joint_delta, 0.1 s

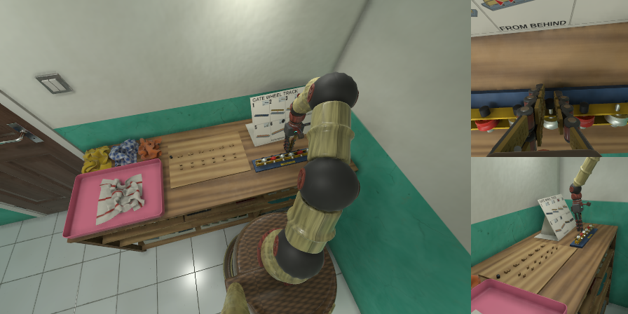R joints 27 32 35 76 -6 47 -22, 545 -283 54, -18 0 -98, 0 -100 0, 14. Torso joints 257. Base. Camera 45 171 934, 50 -13 -86, -25 -97 0

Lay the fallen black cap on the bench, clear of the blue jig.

R501499500501500500499496
